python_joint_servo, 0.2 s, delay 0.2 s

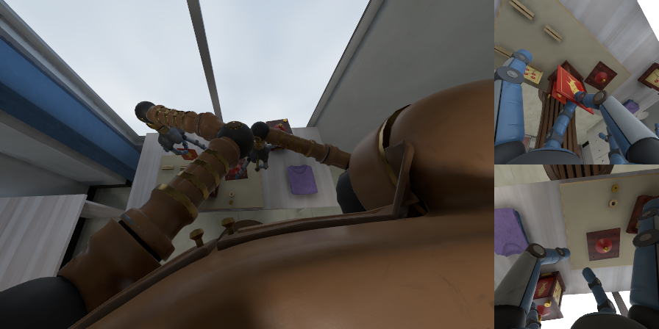R joints 76 45 -114 122 41 -97 30, 469 -220 1010, 0 0 -100, 93 37 0, 42, tips 0 -31 179, 142 0 161, 0 31 179, -146 0 158. L joints -56 72 104 98 -65 -90 108, 642 124 1081, -7 -19 -98, 90 -43 1, 0, tips 0 7 178, 115 0 177, 0 -9 178, -116 0 177. Torso joints 623. Camera 95 -25 1846, 41 -15 -90, -35 -94 0
right.servo_j([1.331, 0.785, -1.987, 2.124, 0.709, -1.698, 0.528])
right.gripper.move(0.042)
right.move_thumb(0.000, -0.031, 0.179)
right.move_index(0.142, 0.000, 0.161)
right.move_middle(0.000, 0.031, 0.179)
right.move_ring(-0.146, 0.000, 0.158)
left.servo_j([-0.971, 1.254, 1.816, 1.705, -1.140, -1.569, 1.884])
left.gripper.move(0.000)
left.move_thumb(0.000, 0.007, 0.178)
left.move_index(0.115, 0.000, 0.177)
left.move_middle(0.000, -0.009, 0.178)
left.move_ring(-0.116, 0.000, 0.177)
torso.move(0.623)

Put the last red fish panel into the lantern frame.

right.servo_j([1.331, 0.784, -1.988, 2.122, 0.707, -1.696, 0.528])
right.move_thumb(0.000, -0.030, 0.178)
right.move_index(0.145, 0.000, 0.158)
right.move_middle(0.000, 0.030, 0.178)
left.servo_j([-1.109, 1.256, 1.871, 1.815, -1.116, -1.567, 1.846])
left.move_thumb(0.000, -0.007, 0.169)
left.move_middle(0.000, 0.012, 0.164)
left.move_ring(-0.116, 0.000, 0.176)
torso.move(0.624)
